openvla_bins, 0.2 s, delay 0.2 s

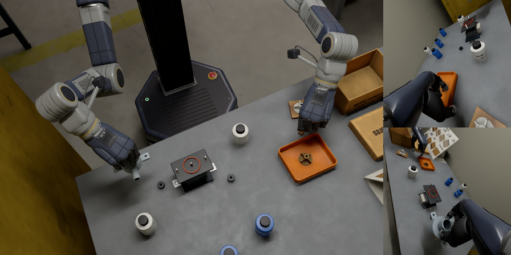R -164 74 970, 10 46 88, 87 39 -30, 13, tips 15 26 124, 15 65 126, 6 45 63, -10 43 56, -22 42 51. L 321 -11 1067, 11 49 86, 45 -80 40, 26, tips 15 -19 124, 15 -76 126, 7 -44 73, -10 -41 62, -22 -40 56. Base. Camera 1027, -10 -48 -87

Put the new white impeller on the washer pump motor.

128 128 128 128 128 128 0 128 128 128 128 128 128 128 128 128 128 128 128 128 128 128 130 110 138 131 134 140 69 128 128 128 128 128 128 128 128 128 128 128 129 128 128 129 128 128 128
